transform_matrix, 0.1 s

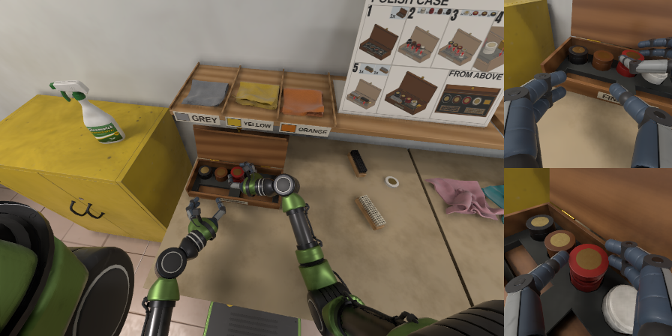R 558 136 875, 67 63 -39, 72 -68 15, 48, tips 0 -33 146, 12 30 146, -12 33 147. L 403 214 890, 92 21 -33, 22 -98 1, 56, tips 0 37 145, 12 -36 147, -12 -36 147. Base. Camera 104 11 1531, 59 9 -80, 14 -99 0
right matrix: 0.169 0.719 0.674 0.558 0.386 -0.678 0.626 0.136 0.907 0.155 -0.392 0.875; gripper: 0.048; thumb: 0.000 -0.033 0.146; index: 0.012 0.030 0.146; middle: -0.012 0.033 0.147
left matrix: 0.317 0.220 0.923 0.403 0.078 -0.975 0.206 0.214 0.945 0.006 -0.326 0.890; gripper: 0.056; thumb: 0.000 0.037 0.145; index: 0.012 -0.036 0.147; middle: -0.012 -0.036 0.147
base: 0.000 0.000 0.000

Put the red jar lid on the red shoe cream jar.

right matrix: 0.169 0.719 0.674 0.558 0.386 -0.678 0.626 0.134 0.907 0.155 -0.392 0.867; gripper: 0.045; thumb: 0.000 -0.031 0.146; middle: -0.012 0.030 0.146
left matrix: 0.317 0.220 0.923 0.403 0.078 -0.975 0.206 0.214 0.945 0.007 -0.326 0.890; index: 0.012 -0.035 0.146; middle: -0.012 -0.037 0.146
